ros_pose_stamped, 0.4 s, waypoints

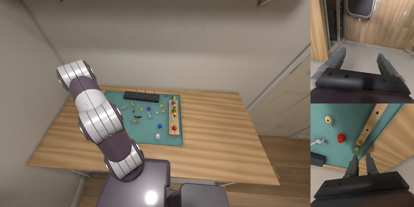R 361 -551 908, 21 -26 -94, 78 63 0, 25. L 404 87 1074, 0 0 -100, 0 100 0, 94. Base. Head -86 52. Camera -53 -77 1588, 4 -61 -79, -100 -7 0
right_pose: {position: {x: 0.3614, y: -0.5510, z: 0.9084}, orientation: {x: 0.426, y: 0.889, z: -0.073, w: 0.151}}
right_gripper: {position: 0.0250}
left_pose: {position: {x: 0.4044, y: 0.0875, z: 1.0743}, orientation: {x: 0.000, y: -1.000, z: -0.001, w: 0.001}}
left_gripper: {position: 0.0940}
base: {forward: 0.0000, left: 0.0000, turn_left: 0.000}
head: {pan: -1.499, tilt: 0.909}

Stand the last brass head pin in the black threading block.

right_pose: {position: {x: 0.3595, y: -0.5513, z: 0.8872}, orientation: {x: 0.423, y: 0.890, z: -0.074, w: 0.156}}
right_gripper: {position: 0.0142}
left_pose: {position: {x: 0.4045, y: 0.0876, z: 1.0743}, orientation: {x: 0.000, y: -1.000, z: -0.001, w: 0.001}}
head: {pan: -1.497, tilt: 0.909}
